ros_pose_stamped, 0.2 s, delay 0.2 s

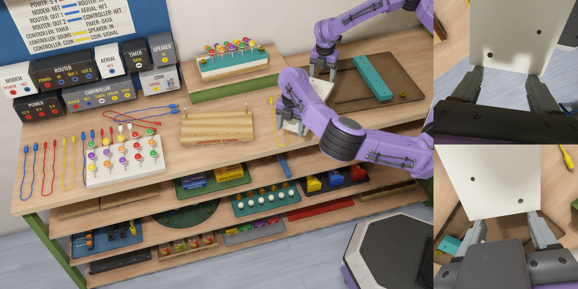R 521 -153 138, 0 -2 -100, 100 0 0, 67. L 522 154 137, 0 2 -100, -100 0 0, 67. Base. Camera 155 1109 1159, 40 -56 -73, -86 -50 -9
right_pose: {position: {x: 0.5212, y: -0.1534, z: 0.1381}, orientation: {x: 0.709, y: 0.706, z: -0.008, w: 0.008}}
right_gripper: {position: 0.0670}
left_pose: {position: {x: 0.5216, y: 0.1543, z: 0.1371}, orientation: {x: -0.706, y: 0.708, z: 0.007, w: 0.006}}
left_gripper: {position: 0.0671}
base: {forward: 0.0000, left: 0.0000, turn_left: 0.000}

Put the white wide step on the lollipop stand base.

right_pose: {position: {x: 0.5201, y: -0.1441, z: 0.1400}, orientation: {x: 0.706, y: 0.708, z: 0.000, w: 0.000}}
right_gripper: {position: 0.0660}
left_pose: {position: {x: 0.5203, y: 0.1486, z: 0.1395}, orientation: {x: -0.707, y: 0.707, z: -0.001, w: -0.001}}
left_gripper: {position: 0.0660}
base: {forward: 0.0002, left: 0.0000, turn_left: 0.176}
